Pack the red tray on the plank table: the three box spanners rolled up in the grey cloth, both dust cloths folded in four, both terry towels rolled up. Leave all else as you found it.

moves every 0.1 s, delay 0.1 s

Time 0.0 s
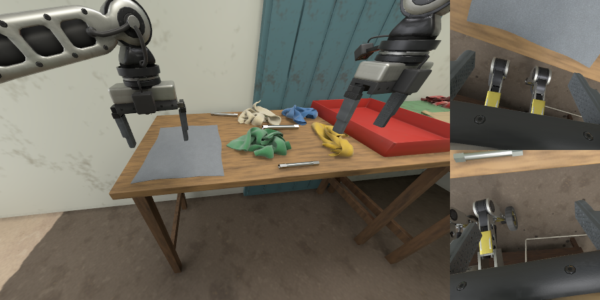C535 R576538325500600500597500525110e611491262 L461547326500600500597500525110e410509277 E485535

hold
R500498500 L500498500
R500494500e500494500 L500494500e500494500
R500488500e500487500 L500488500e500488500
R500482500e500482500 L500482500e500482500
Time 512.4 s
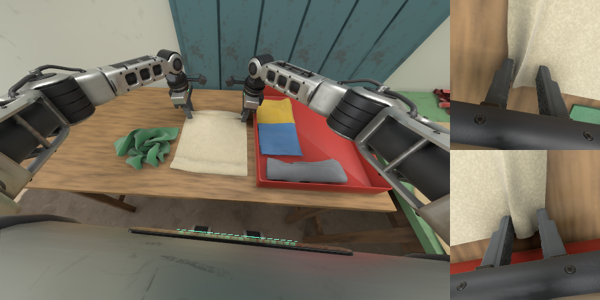C558 R519615362486599501507500600028e562549300 L464615367511599499494500400028e421546308 E505558

R501505500500500500497 L499505500500500500497
hold
R501506500499500500496 L499505500500500500496
hold
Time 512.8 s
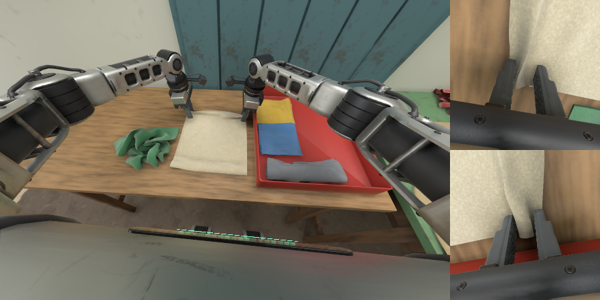C558 R519615362485599502507499600022e563549300 L464615367511599500494500400022e420546308 E505558

R501505500500500499496 L499505499499500501496
hold
R501505500500500500496 L499506500500500500496
L499505500500500500500
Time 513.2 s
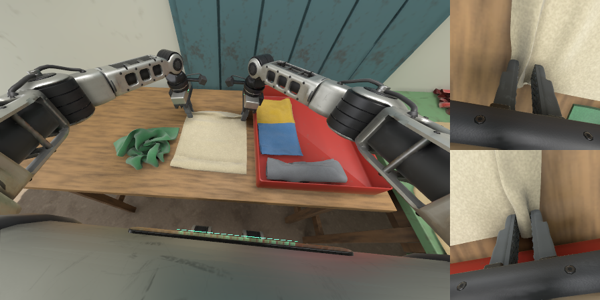C558 R519615362486599501506499600015e562549300 L464615367511599499494500400016e421546308 E505558

L499505500499500500497
R501506500
R501506499499500500496 L499505500500500500496
hold
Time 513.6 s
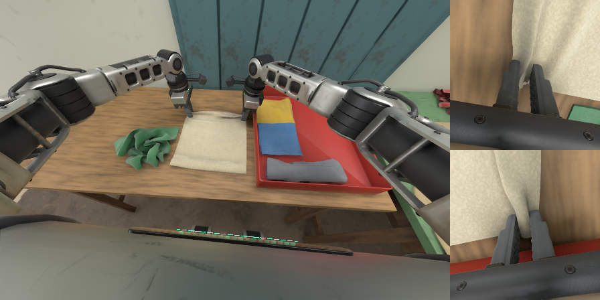C558 R519615362485599502506499600014e562549300 L464615367511599499494500400013e421546308 E505558

R501506500499501499506 L499505500500500501497
hold
R501505499500500500500 L499505500500500500497
hold
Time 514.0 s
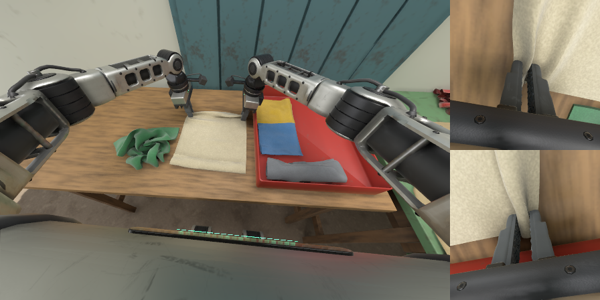C558 R519615362486599501507500600013e562548300 L464615367511599500494500400008e421546308 E505558

hold
hold
R501499499499500499504 L499499499499500501497
R501492499 L498492498
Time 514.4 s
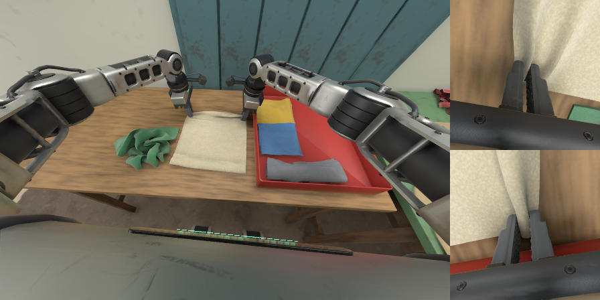C558 R519614362485599502507499600013e563549300 L464614367511599500494500400005e420546307 E505558

R501480498499500499504 L498481496499500501504
R500469497 L498469495500500500500
R500462496501500500500 L499462494501500500500
R501462496 L499461494501500500500
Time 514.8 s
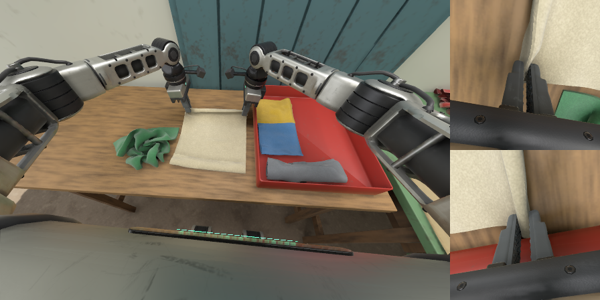C558 R519605361487599501507500600012e565546300 L463605365510599499494500400006e417543307 E505558

R501474497 L500475495
R500491498500500499500 L500491498500500500500
R500500500
hold
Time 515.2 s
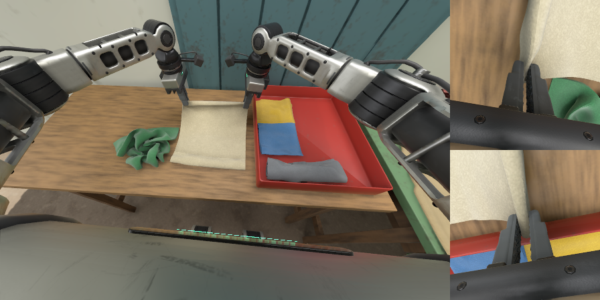C558 R519596360487599502507499600012e569541301 L463596364510599500493501400006e413539306 E505558

hold
hold
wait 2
R500491498501500500500 L499490498501500500500
R500481496 L499480496
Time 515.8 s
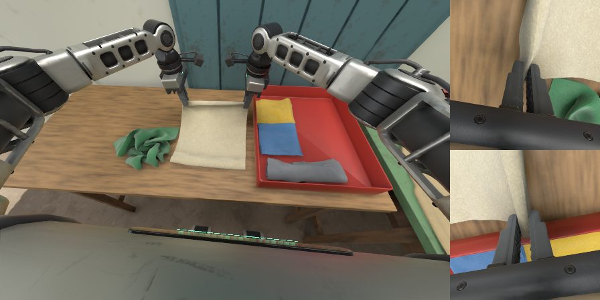C558 R519596360487599502507499600012e569541301 L463596364510599500493501400006e413539306 E505558

R500475495502501500500 L499475495502500500500
R499474495e510487500 L499476494502500500500e491487496
R499468492503500499500e511483500 L498469492503499500500e488485496
R499460490504500499500e512481500 L498460490504499500500e486481494
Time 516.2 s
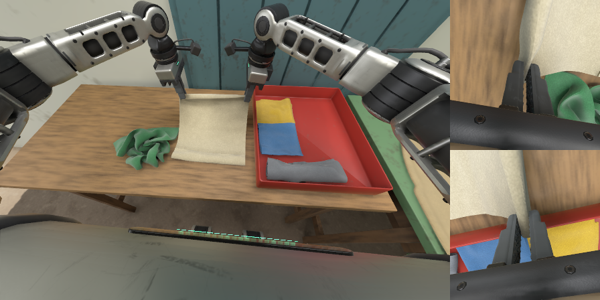C558 R519585358487599505508496600012e573538301 L463585361511599504494504400006e410535305 E505558

R499456490504500499500 L498455490504500499500e488481495
R499456492504500499500 L499455492504500499500
R499456496505501499500 L499456496505500500500
R500456498506501499500 L499456498507499500500
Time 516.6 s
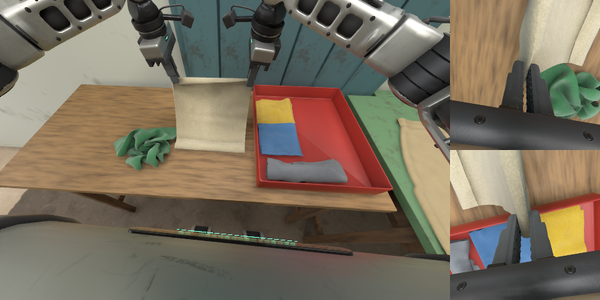C558 R518567354489599512507489599012e577529301 L462567357512599510494511401006e405527303 E505558

R500456501507500498500 L499456501507499500500
R499456504507500498500 L499456504507500500500
R499457508507500498500 L500457508507500500500
R500458511507501499500 L500458512507499500500
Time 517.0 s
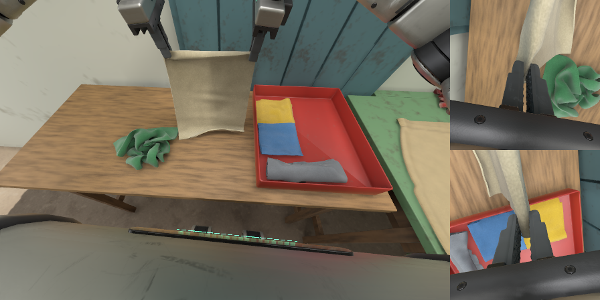C558 R518548355491597522508479597012e577520301 L462548358512597520495521402006e404520302 E505558

R501460515508501499500 L500460516508499500500
R501462520509501498500 L500462520509500499500e509480502
R501467525509500498500 L500468524510500499500
R501473528510500498500e486481499 L501473528510499499500
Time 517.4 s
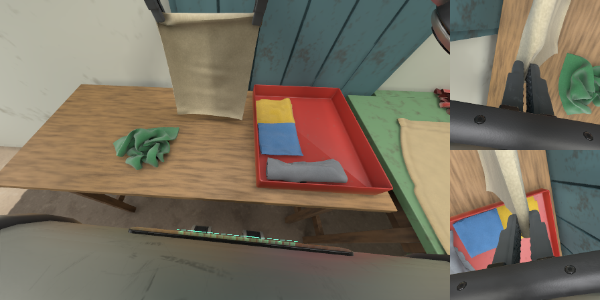C558 R518531362493594533508468594012e572510301 L462531366513594531496532405006e408512304 E505558

R502481530510501499500e488485499 L502481530510499500500
R503488528509501499500 L502488529510499500500
R501495518506500499500 L501495518
R500499507 L500499507503500500500
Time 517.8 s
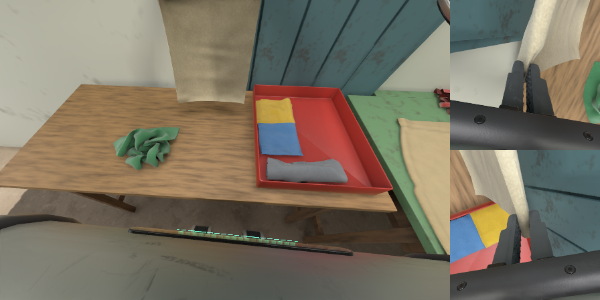C558 R519523373495589544508456589012e566504300 L463524377513589543497544410006e413508305 E505558

hold
hold
hold
hold
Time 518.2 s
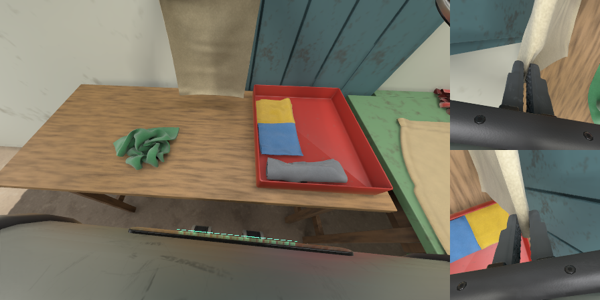C558 R519523374496589546508455589012e566504300 L463523378513588545497545411006e413508306 E505558

hold
hold
hold
hold
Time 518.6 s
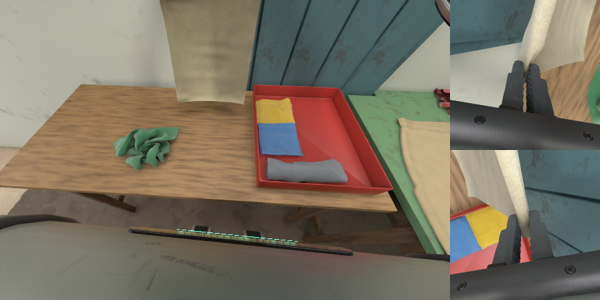C558 R519523374495589546508455589012e566504300 L463524378513589545497545411006e413508306 E505558

hold
hold
R500501501 L500501501
R502508508502501498500 L499507507502500500500
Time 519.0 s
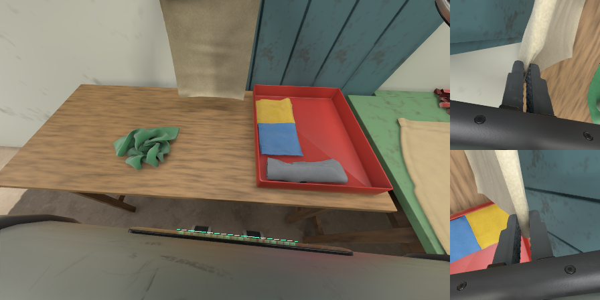C558 R519523374495589546508455589012e566504300 L463524378513589545497545411006e413508306 E505558

R503516514504501497500 L499515514504500499500
R502522514504500498500 L499522514504499499500
R501523508 L499523509
R501522499500500500500 L499522499500500501500
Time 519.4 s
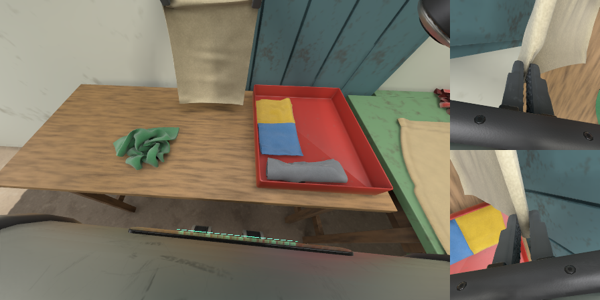C558 R519531379498587549507451587012e565507301 L463531382514587548498549413006e412512306 E505558

R501520490497500500500 L499521490497500501500
R500521481493500500500 L498521481494500500500
R499523474491500500500 L497523474492500500500
R499525469490500501500 L497525469491500501500
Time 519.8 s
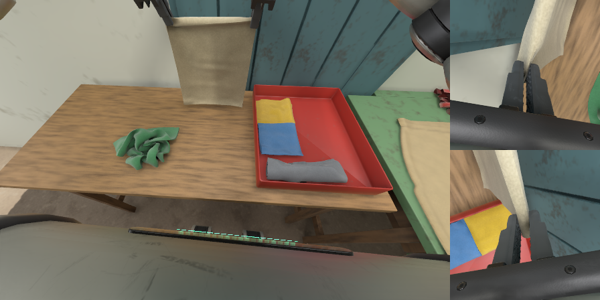C558 R519539375498589546507455589012e569513302 L462539379513589544497545411006e409516305 E505558

R499527467490500501500 L498527467490501501500e487508493
R499528466489500500500e513512498 L497528466489501501500e487507492
R499529465488500500500 L497528465488501501500
R499529465487500501500 L497529464487500501500
